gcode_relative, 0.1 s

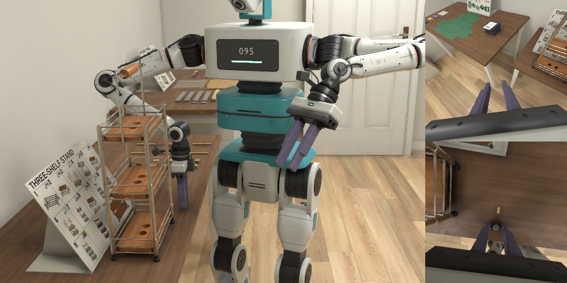R 197 -226 17, 0 0 -100, -94 -33 0, 32. L 472 233 321, 57 -29 -77, -46 -89 0, 32. Base. Camera 1500 557 729, -85 -43 -31, -44 90 -4

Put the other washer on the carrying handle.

T1 G91 G1 X0.0 Y0.0 Z0.0 A0.0 B0.0 C0.0 S29.3
